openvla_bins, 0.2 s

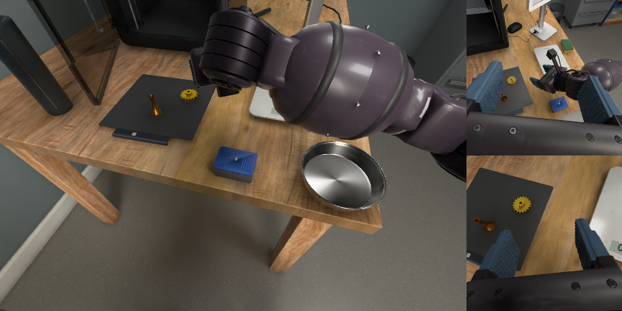R -30 -164 418, -18 -25 95, 96 -23 13, 71. L -156 -231 113, 59 -36 73, 77 52 -36, 94. Camera 375, 0 -61 -79

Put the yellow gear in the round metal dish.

108 126 155 127 119 120 193 128 128 128 128 128 128 255
